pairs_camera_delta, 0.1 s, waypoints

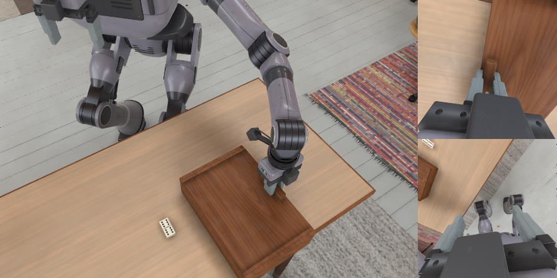R -290 -218 758, 0 60 80, -98 -18 14, 94. L 164 118 870, 0 61 80, -85 43 -32, 19. Camera 1407, 0 -60 -80

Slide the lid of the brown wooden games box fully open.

R: position x=+0 y=+0 z=+0 | L: position x=+33 y=-16 z=+12 rotation rx=-0.3 ry=+0.0 rz=+0.1 grip=-19
